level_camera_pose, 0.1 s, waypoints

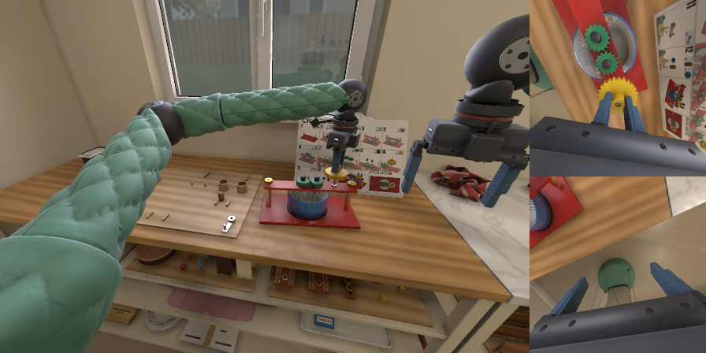R 320 202 313, 0 100 0, 93 0 -37, 110. L 225 288 590, 0 100 0, 62 0 79, 21. Base. Camera 463, 0 48 88, 100 0 0
R580550328500600500593500463110 L556572397500600500562500579021 B500500500

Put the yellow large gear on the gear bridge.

L556578397500600500562500578016 B499500500
